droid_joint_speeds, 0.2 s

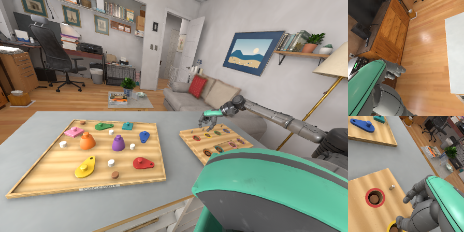R joints 89 128 -82 92 127 -57 -48, 293 -664 83, 1 -1 -100, 100 6 0, 16, tips 14 25 124, 15 68 126, 6 43 74, -10 41 65, -22 40 57. L joints 126 55 -53 109 89 -116 51, 447 220 386, 0 0 -100, -100 0 0, 96, tips 15 12 123, 21 -106 124, 4 -106 125, -13 -107 122, -28 -104 102. Torso joints 151. Base. Head -55 20. Camera 178 -76 415, 43 -77 -47, -79 -57 21

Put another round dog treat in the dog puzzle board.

[-0.19, -0.19, 0.29, 0.41, -0.21, 0.21, 0.56, 0.84, 0.000, 0.000, 0.000, 0.000, 0.000, 0.000, 0.000, 0.000, 0.000, 0.000, -0.005, 0.001, -0.001, 0.000, 0.007, 0.00, 0.00, 0.01, 0.01, 0.01, -0.01, 0.01, 0.00, 0.000, 0.000, 0.000, 0.000, 0.000, 0.000, 0.000, 0.000, 0.000, 0.000, 0.000, 0.000, 0.000, 0.000, 0.000, 0.000, 0.000, 0.000, 0.00, 0.00, 0.00]
